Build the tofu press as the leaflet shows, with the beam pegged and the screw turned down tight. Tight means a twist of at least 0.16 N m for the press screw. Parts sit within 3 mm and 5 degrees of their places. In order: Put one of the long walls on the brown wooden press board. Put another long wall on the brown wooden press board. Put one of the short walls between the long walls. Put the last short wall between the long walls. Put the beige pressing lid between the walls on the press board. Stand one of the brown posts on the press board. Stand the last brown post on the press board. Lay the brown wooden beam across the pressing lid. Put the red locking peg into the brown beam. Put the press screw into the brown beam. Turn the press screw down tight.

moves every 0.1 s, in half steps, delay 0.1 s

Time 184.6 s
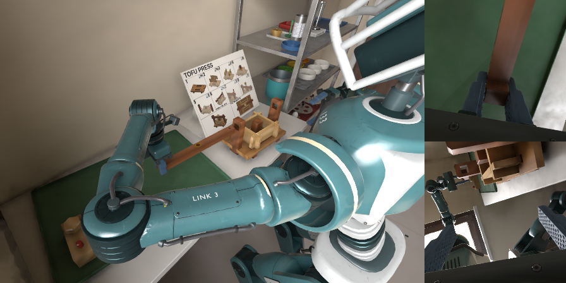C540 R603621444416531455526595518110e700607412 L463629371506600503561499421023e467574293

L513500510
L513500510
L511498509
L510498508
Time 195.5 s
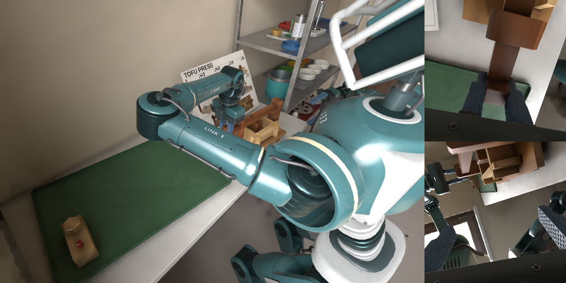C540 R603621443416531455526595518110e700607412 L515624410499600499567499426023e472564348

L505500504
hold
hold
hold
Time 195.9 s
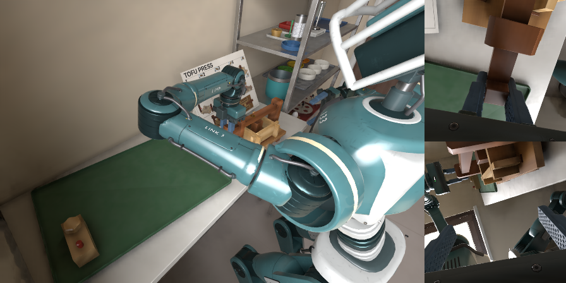C540 R603621443416531455526595518110e700607412 L516624411499600499567499426023e473564349

L503500503
L507500505
L511500509
L514500512
L516502513
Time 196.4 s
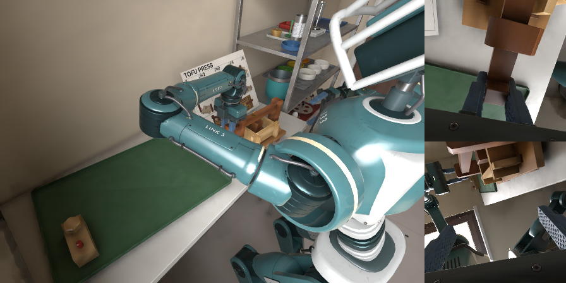C540 R603621443416531455526595518110e700607412 L517624412500600499567499426023e473564351

L514502512
L514502512
L515500511
L513500510e510492513
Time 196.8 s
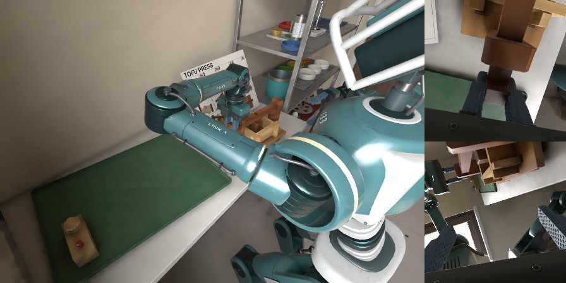C540 R603621443416531455526595518110e700607412 L520624414500600499567499426023e475564354

L511500509
L510502508
L508500506
L505500504
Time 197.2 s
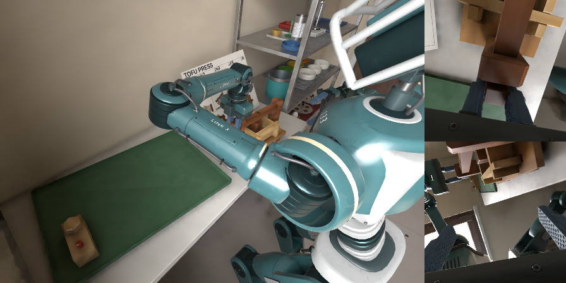C540 R603621443416531455526595518110e700607412 L523624416500600499567499426023e477563357

L503500503
hold
hold
hold
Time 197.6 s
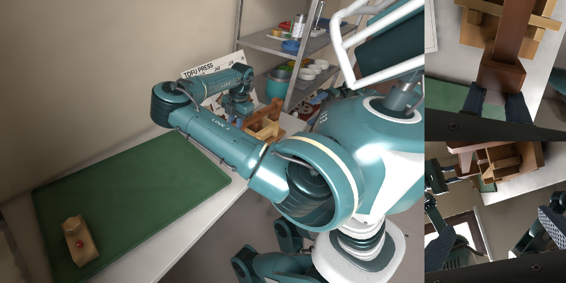C540 R603621443416531455526595518110e700607412 L523624417499600499567499426023e478563358

R496504505496502498460
R491508511492506494460
R488512519486510492460
R486514522483512489460
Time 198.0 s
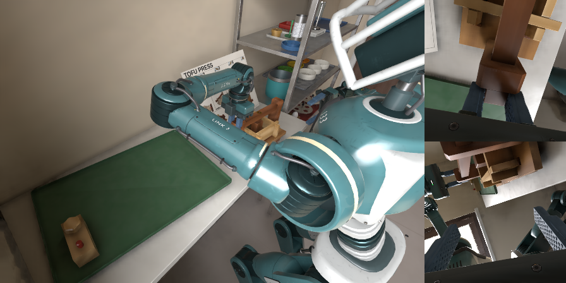C540 R601622445416532456529595513095e700606414 L524624417499600499567499426023e478563358

R484514522483512489460e500460530
R483516521483512489460e501448535
R484518522481512488460e495448537
R484518522481512488460e491450537
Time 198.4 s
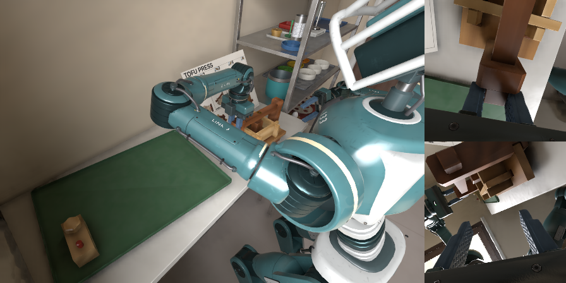C540 R598626450415533459538593497059e700598420 L524624417500600499567499426023e478563358

R484516522483512489460e491458531
R484516524483514489460e488468530
R486516524483514489464e485468531
R486516522483512489500e484464532
